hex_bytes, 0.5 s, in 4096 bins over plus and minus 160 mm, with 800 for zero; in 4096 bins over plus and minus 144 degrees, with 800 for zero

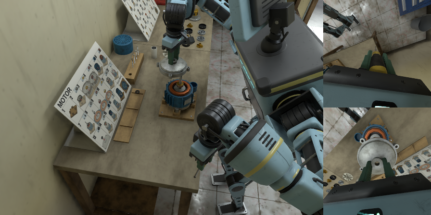R 54 658 878, 0 100 0, -57 0 -82, 31. L 133 670 388, 0 100 0, -71 0 -71, 29. Base. Camera 927, 0 74 67, 100 -1 0

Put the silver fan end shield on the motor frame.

9EA8188F68008027E8FDC800800800800800800FFF800800800
